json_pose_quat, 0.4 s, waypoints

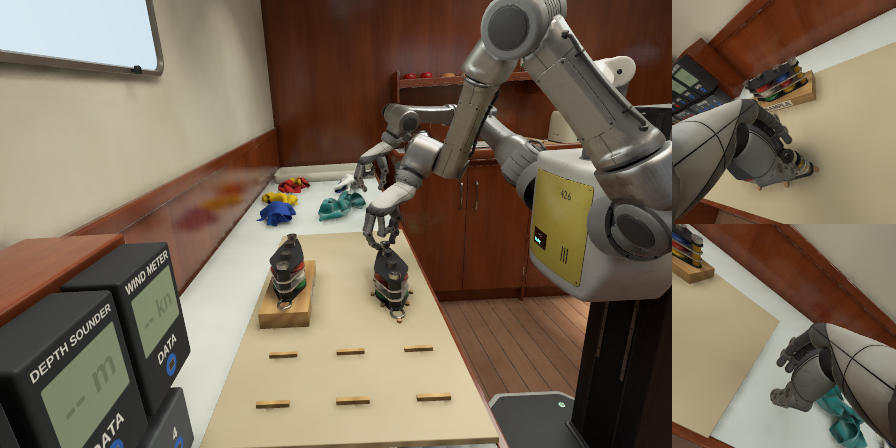R 502 -424 975, 0 0 -100, 100 0 0, 35, tips 14 25 134, 26 76 135, 7 76 135, -11 44 71. L 505 -69 920, 0 -2 -100, -88 -48 1, 30, tips 15 -27 134, 26 -74 135, 7 -74 136, -11 -43 71. Base. Camera 593 818 1269, 3 -95 -32, -100 -1 -6
{"right": {"position": [0.502, -0.424, 0.975], "rotation": [0.000, 0.706, 0.708, -0.001], "gripper": 0.035, "thumb": [0.014, 0.025, 0.134], "index": [0.026, 0.076, 0.135], "middle": [0.007, 0.076, 0.135], "ring": [-0.011, 0.044, 0.071]}, "left": {"position": [0.505, -0.069, 0.920], "rotation": [0.008, 0.860, -0.510, 0.006], "gripper": 0.030, "thumb": [0.015, -0.027, 0.134], "index": [0.026, -0.074, 0.135], "middle": [0.007, -0.074, 0.136], "ring": [-0.011, -0.043, 0.071]}, "base": [0.000, 0.000, 0.000]}

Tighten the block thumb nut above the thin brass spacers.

{"right": {"position": [0.501, -0.424, 0.975], "rotation": [0.000, 0.706, 0.708, 0.000], "index": [0.026, 0.077, 0.135], "middle": [0.007, 0.076, 0.136]}, "left": {"position": [0.500, -0.070, 0.919], "rotation": [-0.001, 0.960, -0.279, 0.000], "thumb": [0.014, -0.027, 0.134], "index": [0.026, -0.073, 0.135], "ring": [-0.011, -0.044, 0.071]}}
